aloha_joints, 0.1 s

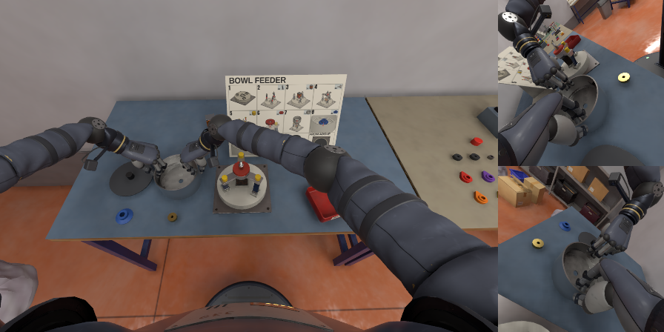R joints 63 -8 -84 45 91 -50 -50, 531 182 65, 0 0 -100, -2 100 0, 2, tips 15 36 124, 23 53 126, 7 54 126, -10 43 56, -22 42 51. L joints 65 54 -90 66 126 -62 -94, 527 328 63, 0 0 -100, -3 100 0, 3, tips 15 -40 124, 24 -58 125, 6 -58 125, -11 -43 56, -22 -42 51. Torso joints 799. Base. Head 0 55. Camera 123 1 680, 57 0 -82, 0 -100 0
[1.133, 0.937, -1.576, 1.153, 2.191, -1.074, -1.640, 0.03, 0.015, -0.040, 0.124, 0.024, -0.058, 0.125, 0.006, -0.058, 0.125, -0.011, -0.043, 0.056, -0.022, -0.042, 0.051, 1.091, -0.144, -1.457, 0.783, 1.596, -0.880, -0.867, 0.03, 0.015, 0.036, 0.124, 0.023, 0.053, 0.126, 0.007, 0.054, 0.126, -0.010, 0.043, 0.056, -0.022, 0.042, 0.051, 0.799, 0.000, 0.000, 0.000, -0.001, 0.959]

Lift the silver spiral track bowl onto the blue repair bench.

[1.133, 0.944, -1.576, 1.163, 2.190, -1.067, -1.630, 0.10, 0.015, -0.036, 0.124, 0.024, -0.062, 0.125, 0.006, -0.062, 0.125, -0.010, -0.043, 0.056, -0.021, -0.041, 0.051, 1.128, -0.106, -1.455, 0.875, 1.575, -0.901, -0.781, 0.09, 0.015, 0.032, 0.124, 0.023, 0.057, 0.126, 0.007, 0.058, 0.126, -0.010, 0.043, 0.056, -0.022, 0.042, 0.051, 0.799, 0.000, 0.000, 0.000, -0.001, 0.958]
